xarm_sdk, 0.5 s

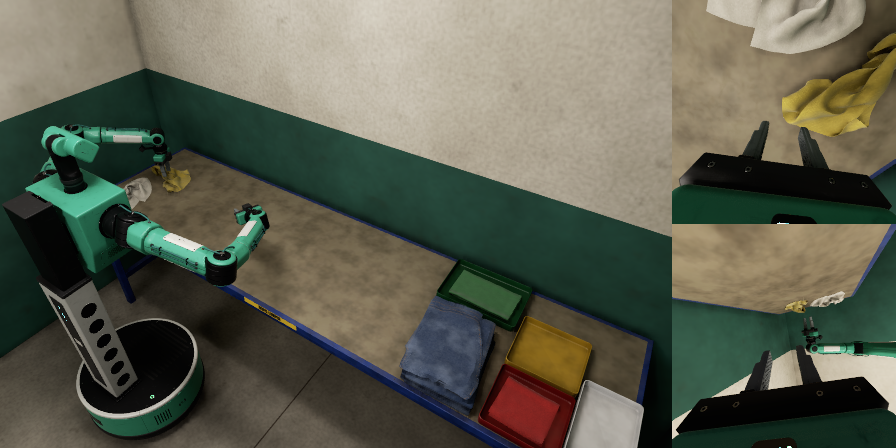R 532 -334 233, 38 87 -31, -92 39 -1, 36. L 651 319 137, 0 0 -100, 88 47 0, 44. Base. Camera -602 -1577 1470, 65 43 -63, 55 -84 0
right.set_servo_cartesian([531.8, -333.6, 233.2, -179.0, 72.1, -112.3])
right.set_gripper_position(278)
left.set_servo_cartesian([650.8, 319.5, 137.0, -179.9, -0.3, 118.2])
left.set_gripper_position(339)
base.move(0.0, 0.0, 0.0)

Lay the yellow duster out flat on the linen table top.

right.set_servo_cartesian([531.7, -333.6, 233.3, -179.1, 72.1, -112.3])
left.set_servo_cartesian([649.9, 328.7, 108.2, -180.1, -0.3, 102.4])
base.move(0.0, 0.1, 0.0)
